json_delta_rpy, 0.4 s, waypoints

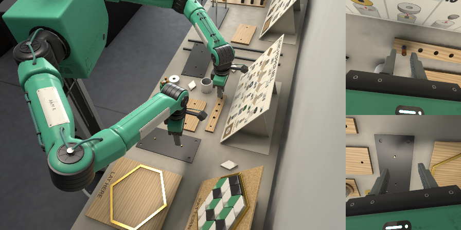R 499 -255 130, 0 0 -100, 0 -100 0, 60. L 632 55 51, 0 0 -100, -20 -98 0, 30. Base. Camera 661 -842 975, -18 62 -77, 98 17 -10

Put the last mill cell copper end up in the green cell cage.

{"right": {"position": {"x": -0.2, "y": -0.1, "z": 0.1}}, "left": {"position": {"x": -0.4, "y": 0.6, "z": -3.7}, "grip": 0.00}, "base": {"forward": -0.1, "left": 0.0, "turn_left": 0.0}}
